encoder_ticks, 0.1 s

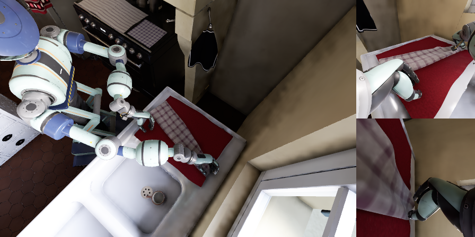R joints 72 33 -53 33 30 -33 -17, 818 -532 938, 31 -63 -71, 95 27 17, 29, tips 16 23 125, 21 66 125, 4 66 125, -12 67 122. L joints 82 -13 -90 81 40 -81 131, 513 -270 944, 11 -53 -84, -92 -37 11, 21, tips 15 -29 125, 21 -64 126, 4 -64 125, -12 -65 122. Torso joints 371. Camera 607 -625 1842, 8 41 -91, 99 -12 4
2870,2422,1441,2424,2395,1670,1857,29,16,23,125,21,66,125,4,66,125,-12,67,122,2983,1904,1027,2975,2501,1122,3542,21,15,-29,125,21,-64,126,4,-64,125,-12,-65,122,371

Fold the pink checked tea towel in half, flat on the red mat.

2866,2427,1441,2434,2390,1672,1862,25,18,26,125,21,67,125,4,66,126,-12,67,122,2983,1904,1027,2974,2501,1123,3541,21,15,-28,124,21,-64,126,4,-64,125,-12,-65,122,371
